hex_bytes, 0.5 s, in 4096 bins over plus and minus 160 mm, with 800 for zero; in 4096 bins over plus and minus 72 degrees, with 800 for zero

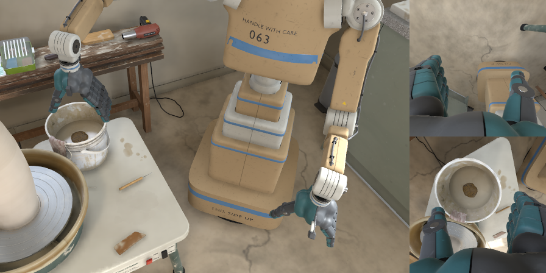R -384 924 946, -1 100 0, 100 1 6, 156, tips 0 -96 181, 43 93 184, 14 93 184, -14 93 184, -43 93 184. L 397 1044 587, 4 99 12, -96 0 28, 156, tips 0 97 180, 43 -93 183, 14 -93 183, -14 -93 183, -43 -93 183. Camera 1201, 5 74 67, 100 -7 0

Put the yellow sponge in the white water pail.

74399E6D97F47F9800000800800800800800800800800800800800800800800800800800800800800800000800800800800800800800800800800800800800800800
